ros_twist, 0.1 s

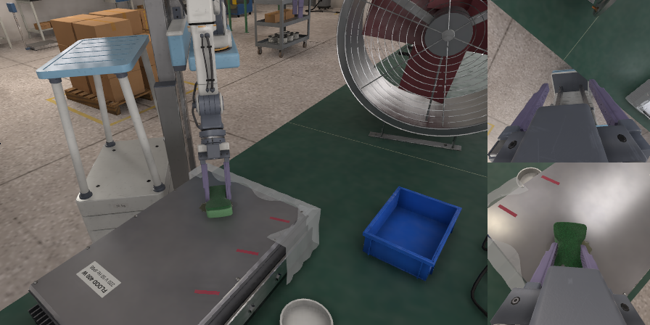R 256 -695 154, -1 -55 -83, -100 2 -1, 43. L 618 -13 480, 0 0 -100, 0 -100 0, 80. Camera 280 -1415 698, 6 85 -53, 99 -10 -5

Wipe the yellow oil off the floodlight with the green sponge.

right_twist: {linear: {x: -0.124, y: -0.014, z: -0.002}, angular: {x: 0.00, y: 0.00, z: 0.00}}
right_gripper: {position: 0.041}
left_twist: {linear: {x: 0.000, y: 0.000, z: 0.000}, angular: {x: 0.00, y: 0.00, z: 0.00}}
left_gripper: {position: 0.080}
